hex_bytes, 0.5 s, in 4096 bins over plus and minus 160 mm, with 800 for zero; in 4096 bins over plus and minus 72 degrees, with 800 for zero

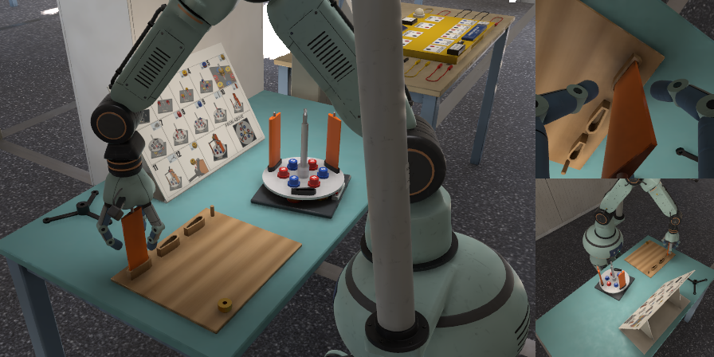R -254 627 855, 0 100 0, -85 0 52, 56, tips 0 -36 146, 31 18 146, -31 18 147. Base. Camera 713, 0 50 86, 100 0 0

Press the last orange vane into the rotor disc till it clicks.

7FA7FD869800800800A708008348007D47E08028417DB806800800800
